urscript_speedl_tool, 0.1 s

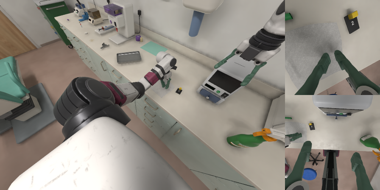R 361 278 284, 0 100 0, 53 0 -85, 100. L 166 544 428, 23 95 -22, 64 -32 -70, 13. Camera 580, 0 84 54, 100 0 0

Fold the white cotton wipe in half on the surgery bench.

speedl(in_tool([0.000, 0.000, 0.000, 0.00, 0.00, 0.00]), a=5) # right
rq_move(0) # right
speedl(in_tool([-0.008, 0.026, 0.023, 0.59, -0.05, 0.04]), a=5) # left
rq_move(181) # left
